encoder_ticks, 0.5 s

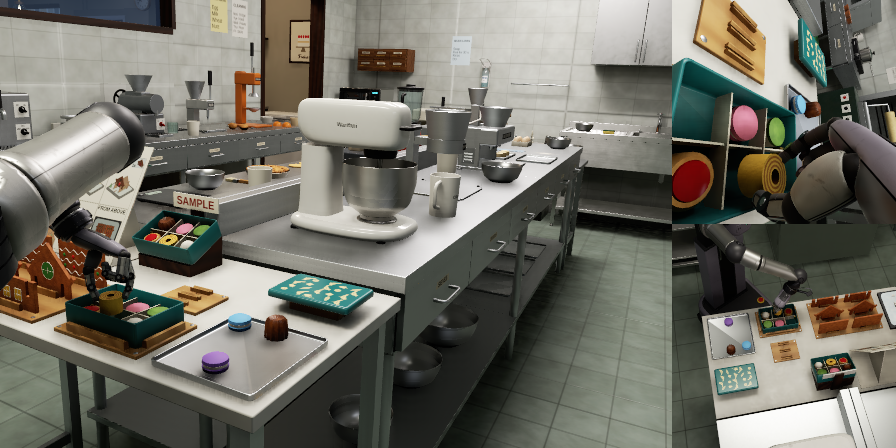R joints 106 14 53 74 95 99 -60, 524 -126 68, -31 -8 -95, 26 -97 0, 20, tips 13 17 104, 13 62 105, 5 37 56, -8 35 50. Torso joints 789. Base. Camera -407 -485 441, 97 -2 -25, -1 -100 4
3257,2207,2646,2885,3132,3174,1365,20,13,17,104,13,62,105,5,37,56,-8,35,50,789,0,0,2048

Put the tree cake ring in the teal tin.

3217,2193,2633,2861,3118,3145,1374,5,14,21,104,13,57,105,5,37,56,-8,35,50,789,0,0,2048
